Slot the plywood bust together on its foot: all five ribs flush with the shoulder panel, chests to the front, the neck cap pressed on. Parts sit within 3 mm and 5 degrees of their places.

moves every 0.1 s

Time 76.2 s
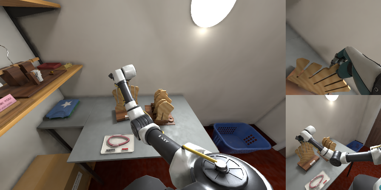C537 R466598413493598517468481593000t514555616i520543616m505548613r487584622l472587609e502597319 E467536

Rt498429502i502537510m499532511
Ri501536510l500501500
Rt500433503i502537510
Rt499428501i501536510
Rt500429502
Rt499428502
Rt500429502i502536510
Rt499428501i501536510
Rt500429502
Rt499428502
Rt500429502i502536510
Rt499428501i501536510
Rt500429502i502536510
Rt499428501i501536510
Rt500429502i502536510
Rt499428501i501536509
Rt500429502i502536510
Ri501536510
Rt499428501i502536510
Rt500429502i501536510
Rt499428501i502536510
Rt500429502i501536510
Rt499428501i502536510
Rt500429502i501536510
Rt499428501i502536510
Rt500429502i501536510
Rt499428501i502536510
Rt500429502i501536510
Rt499428501i502536510
Rt500429502i501536510
Rt499428501i502536510
Rt500429502i501536510
Rt499428501i502536510
Rt500429502i501536510
Rt499428501i502536510
Rt500429502i501536510
Rt499428501i502536510
Rt500429502i501536510
Rt499428501i502536510
Rt500429502i501536510
Rt499428501i502536510
Rt500429502i501536510
Rt499428501i502536510
Rt500429502i501536510
Rt499428501i502536510
Rt497443506i501523509m499518511r500483500l500486502
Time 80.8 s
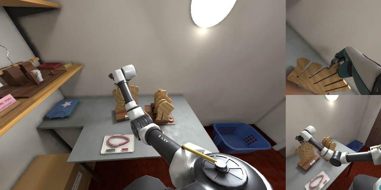C537 R466598413493598517468481593000t514555617i521544616m504550614r487587622l472589609e502597319 E467536

Rt498437504i501529509m499526511r500491500l500491500
Rt497428502i501544510m499535510r500506499l500505499
Rt498424501i502545511m499541512r500522499l500518495
Rt498425502i501545511m498540512r500518500
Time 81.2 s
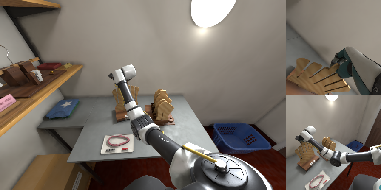C537 R466598413493598517468481593000t514555617i520544616m504554615r487588622l472591609e502597319 E467536

Rt498421500i502545510
Rt507452488i499522498m501516500
Rt502457488i499511499
Rt501459487
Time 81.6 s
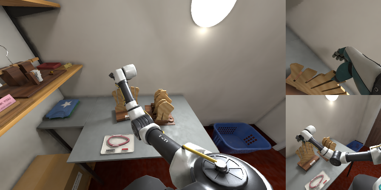C537 R466597414491598520467478592068t515512627i521595625m503595625r487597622l473594607e503597319 E467536

hold
Rt500460487
Rt502461487
Rt498469488
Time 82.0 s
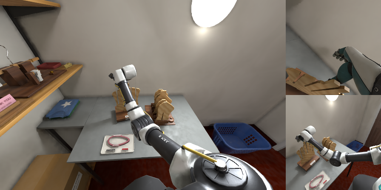C537 R466597414492598519467479592085t513497624i521597626m504597625r487597622l473594607e503597318 E467536

Rt502484493
Rt502491496
Rt503494497
Rt502489497i500506499m500508500r500508500l499507497
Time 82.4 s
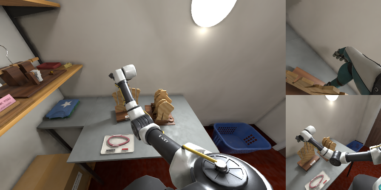C537 R466598413492598517467481592092t514490621i521597626m504597625r487597622l473594607e503597318 E467536

Rt503484495i500508499m500509500
Rt500486496i500507499m500508500r500508499l499507497
Rt502486495i500503499l499506497
hold
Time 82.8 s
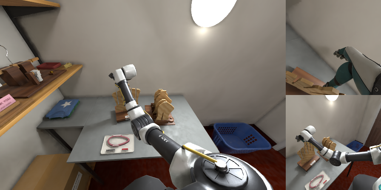C537 R466598413492598517467481592096t514487622i521605624m504606625r487606622l472601604e503596319 E467536

Rt504487494
Rt502487494i500503499
hold
Rt501486494
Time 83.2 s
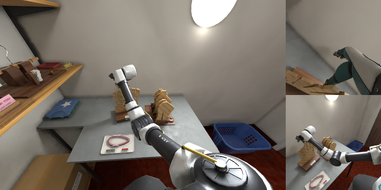C537 R466598413492598517467481592096t516489623i521603625m504606625r487607621l472604602e503597318 E467536

Rt501487494
Rt502488494
hold
Rt502487494
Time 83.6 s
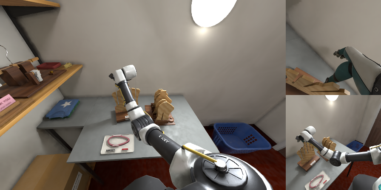C537 R466599413492598518467481592096t516492624i521604625m504606625r487607621l472605602e503597318 E467536

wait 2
Rt501487494
Rt501487495
Rt501487495
Rt501487495
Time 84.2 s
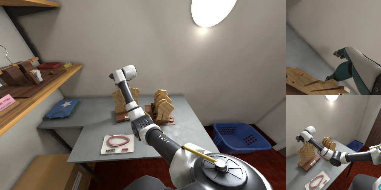C538 R466599413492598518467481592095t516495625i521604625m504606625r487607621l472605602e503597318 E467536

Rt501486494
hold
Rt501487494
Rt501487495
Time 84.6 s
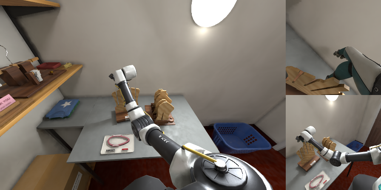C538 R466599413492598518467481592093t517498625i521604625m504606625r487607621l472605602e503597318 E467536

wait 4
Rt501483494
hold
hold
Rt501483494
hold
hold
hold
Rt501482494
hold
hold
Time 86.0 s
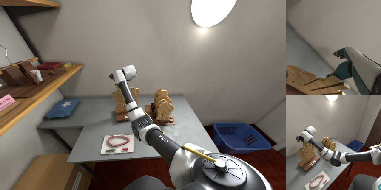C538 R466599413492598518467480592091t517499626i521604625m504606625r487607621l472605602e503597318 E467536

hold
hold
Rt501482494
hold
hold
Rt501484494
hold
Rt501484494
hold
Rt501484494
hold
Rt501485494
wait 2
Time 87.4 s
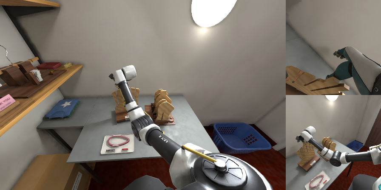C538 R466599413492598518467480592092t517498625i521604625m504606625r487607621l472605602e503597318 E467536

hold
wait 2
R500498498
R500497499
R500497500
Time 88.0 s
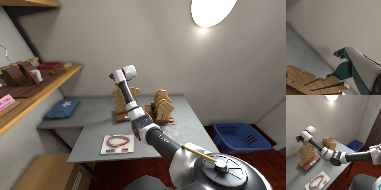C538 R466599414492598518467481592091t517499625i521604625m504606625r487607621l472605602e503597318 E467536

R499497500
R498496501
R498496501
R498496501
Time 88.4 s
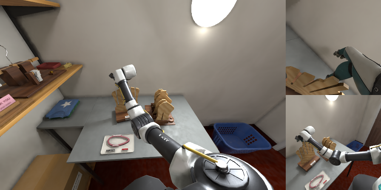C538 R465599416492598518467481592094t517497625i521604625m504606625r487607621l472605602e502595319 E467536

R499497502
R499497502
R498497503
R498497503
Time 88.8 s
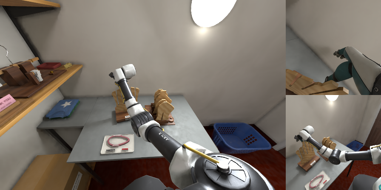C537 R465599418492598517467481592096t517490622i521604625m504606625r487607621l472605602e502593321 E467536

R499497504
R498498504t500495498
R498498505
R497499505t499499500
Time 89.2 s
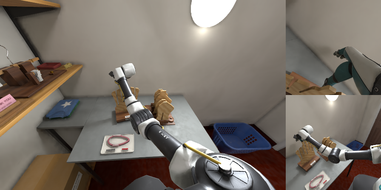C537 R464599421492598517467482593096t517484620i521604625m504606625r487607621l472605602e501590322 E467536

R497499505t498502502
R498498503t498503502
R499498500t498503502
hold
hold
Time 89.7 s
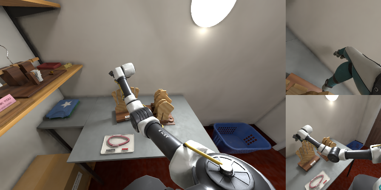C537 R463599422492598517467482593096t515488623i521604625m504606625r487607621l472605602e501588323 E467536

hold
R500491498t500501501i500501500m500498500r500499500l500499501
R501482498499501499500t500505501i500497500m500495500r500495500l500497502
R500471498497501498500t500503501i500499500m500499500l500496502
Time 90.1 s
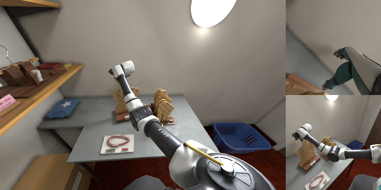C537 R464595422493599516468483593096t515491624i521602625m504603625r487603621l472603603e500587324 E467536

R498464497496501498500t500512503i500493502m500496501r500493500l500495503
R498460497496501498500t500505500i500495500m500495500l500498501
R500459496496501498500t500504500i500494500m500490500r500494500l501495502
R504465494497502497500m500496500r500495500l500498501
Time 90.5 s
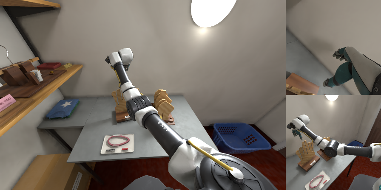C537 R464580421496599510469489594084t515498625i521596625m504596625r487597621l472597606e498573327 E467536

R509472490498502496500t500502499i500496500m500495500r500494500l500494503
R518482485498503495500t500504500i500495500m500495500r500494500l500495502
R525489481499504493500t500509500i500495500m500490500r500494500l500492503
R529496478499504493500t500505500i500495500m500495500r500494500l500496501
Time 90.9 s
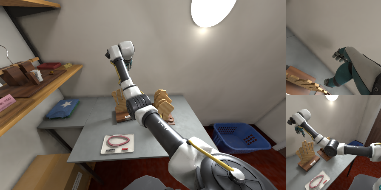C537 R470574417503600508472493596075t515502625i521591625m504591625r487590621l472591608e498572328 E467536

R529499477499504492500t500509500i500495500m500495500r500494500l500493501
R529499477499504492500t500504500i500495500m500495500r500495500
R530500477499505492500t500509500i500490500r500495500l500494500
R530499477499505493500t500504500i500495500m500495500r500495500l500495500
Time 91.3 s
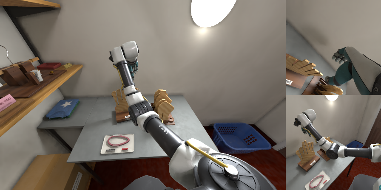C537 R483574408514599507477496597060t515509625i521584625m504584625r487583621l473584609e500580326 E467536

R530499478499504493500t500509500i500495500m500495500r500495500l500495500
R527500480499504493500t500503500i500495500m500495500r500495500l500496500
R523500482499503494500t500503500m500495500r500495500l500496500
R517500487499502495500t500503500i500495500m500495500
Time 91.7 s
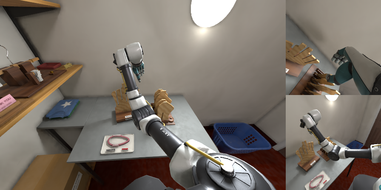C537 R495574399523597505483499598046t515516625i521577625m504577625r487576621l473578609e503586325 E467536

R511499491499502497500t500509499i500496500m500497500
R505498495t500503500i500498500m500498500
Rt500509498i500495499m500496499
R500498498500500499500t500498500i500501500m500499500
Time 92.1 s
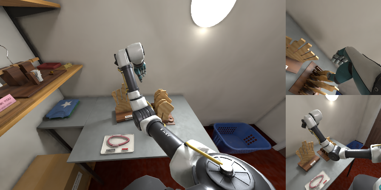C537 R498574398525597504484500599034t515524624i521572625m504573625r487575621l473577609e504588325 E467536

hold
hold
R503502500500500498500i501500500r500499500l500499500
R506507501501501495500r500497500l500497500
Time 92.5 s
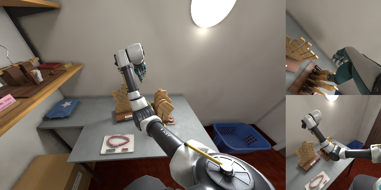C537 R499575398528596504484501599039t515520624i521574625m504574625r487575621l473576609e504588325 E467536

R512514503501501491500t500506500i500497500m500498500
R515519505501502488500t500504500i500496500m500496500r500496500l500497500
R517520505502502487500t500510498i499495499m500497499l500498500
R517520504502502487500t500502500i500496500m500496500r500496500l500497500
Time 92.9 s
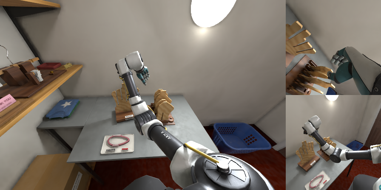C537 R506583401543590505487501599028t515527623i521569625m504570625r488571621l473573609e506593323 E467536

R517519505502502487500t500507499i500496500m500498500
R516519507502502486500t500500501m500496500r500497500l500496500
R515520507502502486500t500505499i500497499m500498499
R514521506502502486500t501513496i500492498m500495498r500497500l500497500
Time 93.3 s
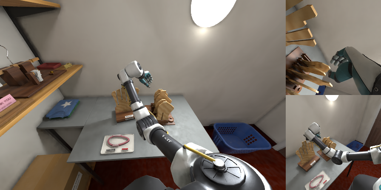C537 R513592404560580505490501600021t516530623i521565625m504567625r488567621l473569609e508599320 E467536

R514522505502501487500t500502500i500499500m500499500l500498500
R513523504501501487500t500507498i500496499m500498500r500497500l500498500
R510526502501501487500t499495502i500503501m500502501l500498500
R507528501502501487500t500506499i500496500m500498500l500498500
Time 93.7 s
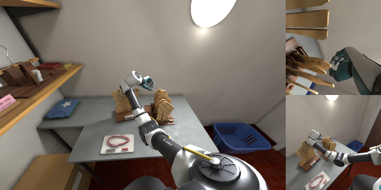C537 R518600406572569505492501600012t516537622i521562624m504565624r488564621l473567609e511605317 E467536

R505531499502500488500t500495502i500502501m500501501
R504531499501500489500t501506499i500497500m500497500r500499500
R504529499501500490500t500496501i500501500m500501500
R504523499501500491500t500504499i500496499m500498499
